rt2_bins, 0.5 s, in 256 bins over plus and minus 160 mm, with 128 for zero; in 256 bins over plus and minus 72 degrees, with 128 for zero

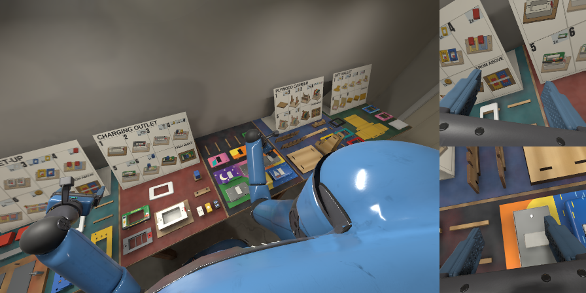R 466 -513 64, -1 -66 -75, -100 1 1, 86. L 503 321 221, 83 8 -55, -25 -82 -51, 86. Base. Camera 101 -32 728, 59 -26 -77, -41 -91 0

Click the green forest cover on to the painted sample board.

0 217 126 126 133 128 127 21 128 128 128 128 128 128 21 128 128 128
